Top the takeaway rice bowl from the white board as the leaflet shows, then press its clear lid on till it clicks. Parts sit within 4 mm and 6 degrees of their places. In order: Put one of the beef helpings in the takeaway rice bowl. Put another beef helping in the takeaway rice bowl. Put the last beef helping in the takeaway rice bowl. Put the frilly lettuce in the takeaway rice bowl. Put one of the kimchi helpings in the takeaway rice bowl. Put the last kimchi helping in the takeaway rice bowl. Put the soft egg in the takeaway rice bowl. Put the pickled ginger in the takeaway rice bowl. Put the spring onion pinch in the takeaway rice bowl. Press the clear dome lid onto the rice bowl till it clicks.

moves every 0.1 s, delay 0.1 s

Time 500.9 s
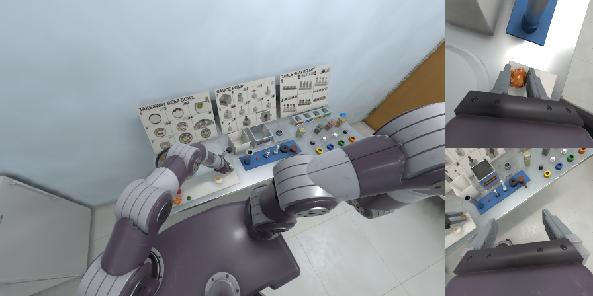C556 R599647318507575566600499490094e566541277 L511710359546585526549500413035e470600309

L458483496
L450488496
L449489497
L450488497
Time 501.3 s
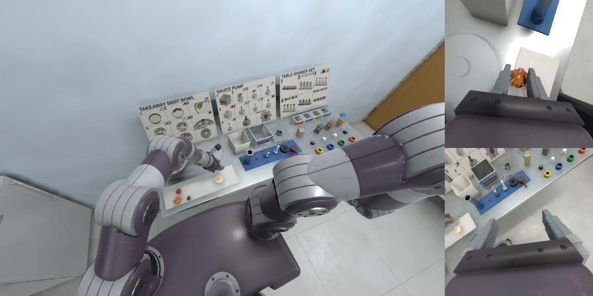C556 R599647318507575566600499490094e566541277 L493702358546584527549501413035e457592310

L450489496
L450490495
L450490496
L449491497
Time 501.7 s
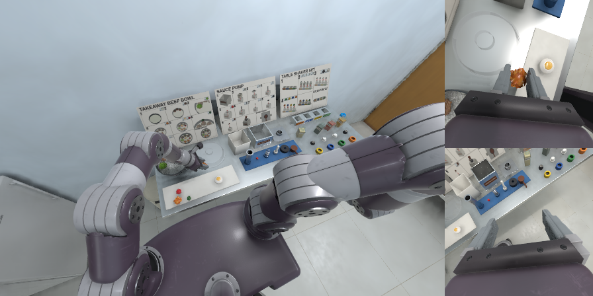C556 R599647318507575566600499490094e566541277 L475698357547584526549500413035e447588309

L448494498
L448497497
L448498496
L451498495
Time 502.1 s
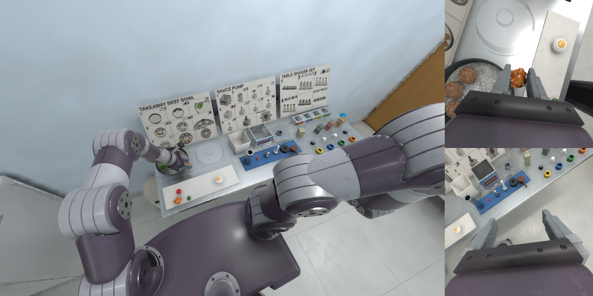C556 R599647318507575566600499490094e567541277 L451696356547584526549500413035e429586308

L455499496
L463502496
L473506497
L484508499
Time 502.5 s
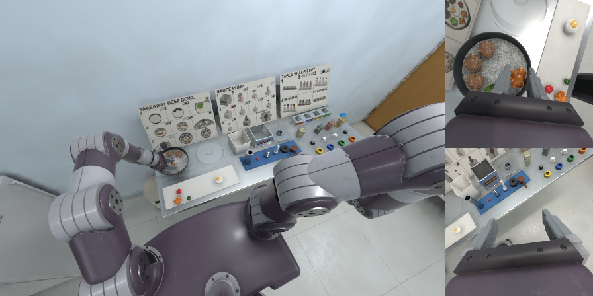C556 R599647318507575566600499490094e567541278 L435696355547584526549500413035e420588306

L493508499
L498506499
L500504499
L500502499
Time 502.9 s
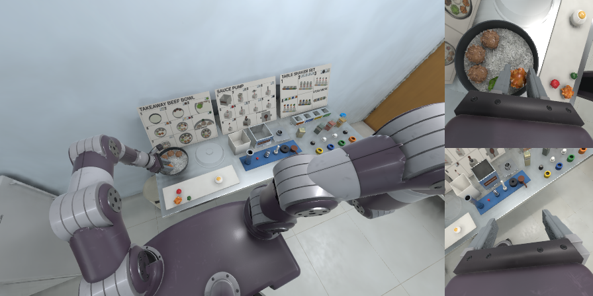C556 R599647318507575566600499490094e567541277 L430699354547585526548500413035e417591306

hold
hold
hold
L500506499
L501512499
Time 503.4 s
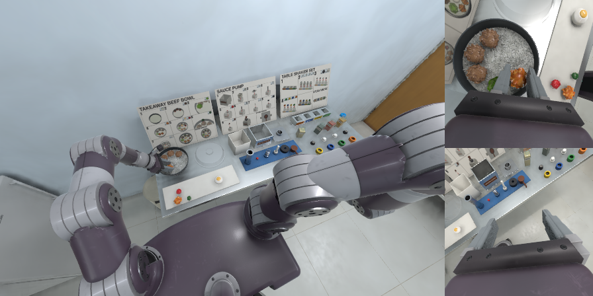C556 R599647318507575566600499490094e567541278 L430700354546585526549500413035e417593307

L501513499
L500509499
hold
L499500499
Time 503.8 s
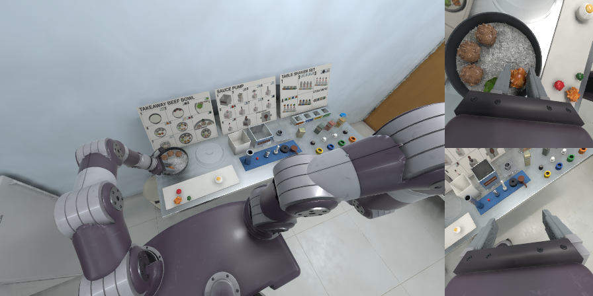C556 R599647318507575566600499490094e567541277 L431705354546585526548500413035e417596307

hold
hold
L500500499500500500504
hold
L500498499
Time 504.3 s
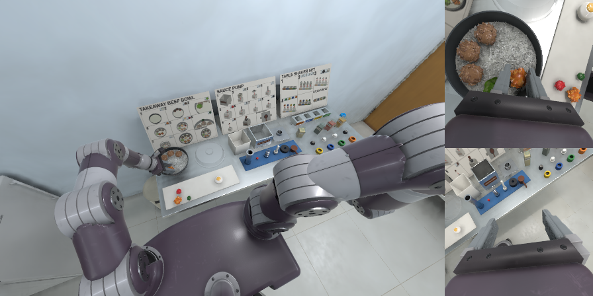C556 R599647318507575566600499490094e567541277 L431705354546585526549500413039e417597307

L500491499
L500485498
L503482490500498500500
L507482480500495500500
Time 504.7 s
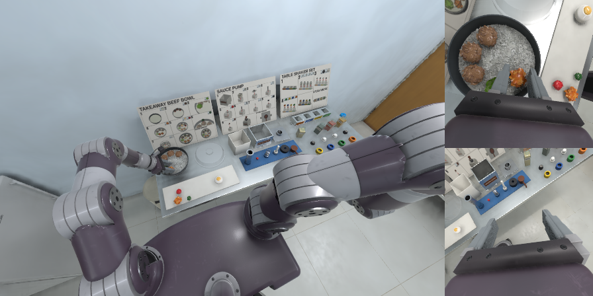C556 R599647318507575566600499490094e567541277 L431702354546585526549500413039e417593307

L511487471500491499500e506476487
L514494465500486499500e508481484
L513500462500484499500e509488482
L512504460500484499500
